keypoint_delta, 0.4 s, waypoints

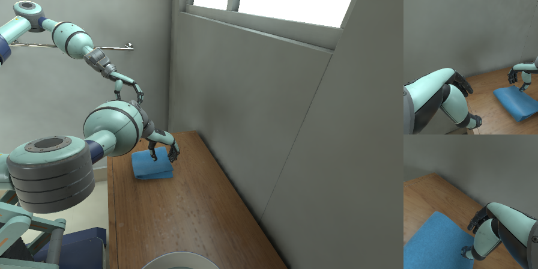R -89 485 591, 1 100 0, 93 -1 36, 38, tips 15 20 124, 21 73 125, 4 73 126, -13 74 121. L -258 379 788, 22 86 -46, -94 8 -32, 52, tips 15 -13 125, 21 -80 126, 4 -80 125, -12 -81 122. Camera 548, 6 53 84, 99 -11 0

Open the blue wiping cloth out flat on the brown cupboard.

R503531493496499498504499502t499499500i500501500m500500500r500500500 L493504536505472466494484469t501500500m500500500r500500500
